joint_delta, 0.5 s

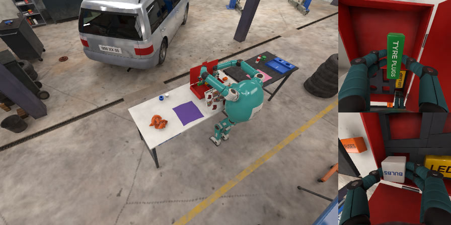R joints 102 33 -100 70 89 -84 -25, 559 -152 71, 8 -39 -92, 12 92 -38, 42, tips 0 -30 145, 12 30 146, -12 30 146. L joints 113 48 -109 81 -64 68 43, 539 155 138, -1 0 -100, 100 -5 -1, 27, tips 0 22 145, 12 -22 146, -12 -22 146. Torso joints 476. Base. Camera -556 1358 1495, 52 -32 -79, -54 -84 -1

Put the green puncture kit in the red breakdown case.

R489486499490497501511485t500515496i500487497m500487497 L500500500500500500500485t500484494i500514495m500513496 B500500500
